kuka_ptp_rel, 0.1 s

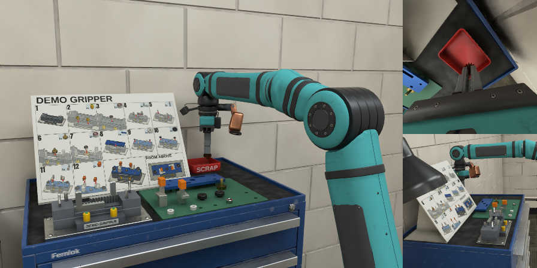R joints 8 13 76 0 90 122, 784 -106 61, 0 0 -100, 76 -65 0, 7. Camera -133 594 323, 79 -58 -18, -59 -81 1

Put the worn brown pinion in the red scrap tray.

PTP_REL {A1 -0.06, A2 -0.07, A3 0.81, A4 0.00, A5 -0.74, A6 0.06}
GRIP(0.0)
